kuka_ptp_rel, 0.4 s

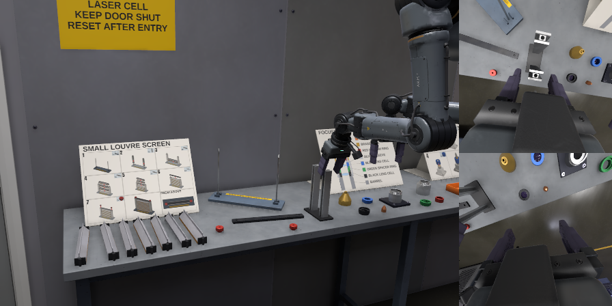R joints 9 -8 -38 84 -11 -96 49, 388 58 234, 0 0 -100, 0 -100 0, 94. L joints -16 -5 3 105 15 -66 -10, 408 274 196, 36 6 -93, 17 -99 0, 58. Torso joints 741. Base. Camera -922 941 643, 94 -20 -26, -21 -98 2

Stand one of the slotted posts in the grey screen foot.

L: PTP_REL {A1 3.37, A2 -0.95, A3 2.47, A4 -8.26, A5 -2.93, A6 5.05, A7 0.70}
